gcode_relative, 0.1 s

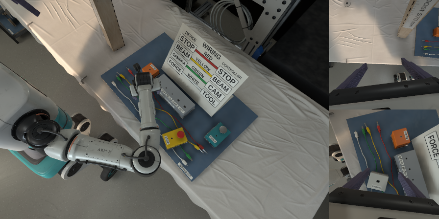R 442 -297 120, 17 18 -97, 77 -64 2, 107. L 408 336 365, 29 0 -96, 0 -100 0, 128. Base. Camera 153 -604 976, 30 20 -93, 56 -83 0

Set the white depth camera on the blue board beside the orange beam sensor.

T1 G91 G1 X-12.4 Y-6.2 Z-3.6 A0.8 B-0.9 C-2.0 S106.9
